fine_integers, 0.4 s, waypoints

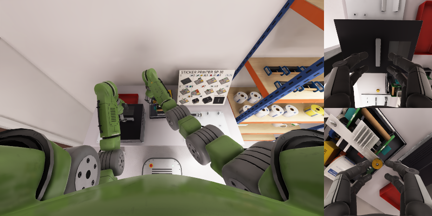R 580 74 115, -1 0 -100, -75 66 1, 32, tips 19 -24 147, 18 24 147, -18 24 146, -18 -23 146. L 413 255 188, 0 0 -100, 100 0 0, 46, tips 18 31 147, 18 -31 146, -18 -31 147, -18 31 146. Base. Head 0 60. Camera 100 2 827, 50 0 -87, 0 -100 0
57973,7435,11507,12987,-28566,-93,3198,1864,-2421,14669,1842,2377,14679,-1842,2368,14640,-1842,-2346,14625,41318,25486,18782,22177,22240,-30,4570,1848,3073,14657,1842,-3097,14629,-1842,-3104,14679,-1842,3086,14636,0,0,0,16,10478

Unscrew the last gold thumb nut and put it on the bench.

58438,6825,11438,6204,-30726,-80,3189,1864,-2415,14672,1842,2366,14685,-1842,2308,14635,-1842,-2357,14619,41313,25480,18787,22184,22246,-5,4576,1848,3088,14659,1842,-3186,14604,-1842,-3166,14646,-1842,3120,14612,-8,9,1,11,10476
